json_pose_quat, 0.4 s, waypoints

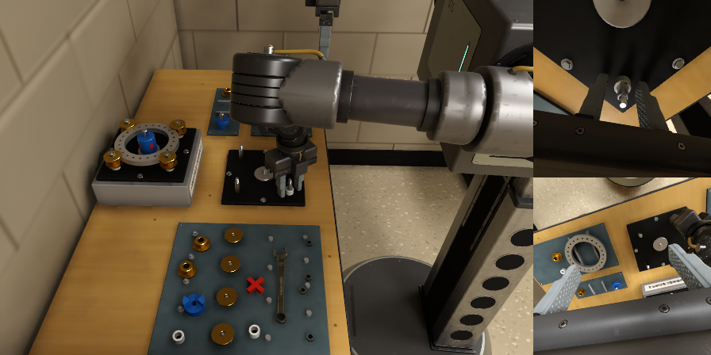R 359 -146 314, 0 0 -100, 0 100 0, 110. L 412 28 20, 0 0 -100, -82 -58 0, 36. Base. Camera 399 752 727, 7 -73 -68, -100 -10 0
{"right": {"position": [0.359, -0.146, 0.314], "rotation": [0.000, 0.000, 1.000, 0.001], "gripper": 0.110}, "left": {"position": [0.412, 0.028, 0.020], "rotation": [0.001, 0.888, -0.459, -0.001], "gripper": 0.036}, "base": [0.000, 0.000, 0.000]}

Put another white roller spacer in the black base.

{"left": {"position": [0.412, 0.033, 0.067]}}
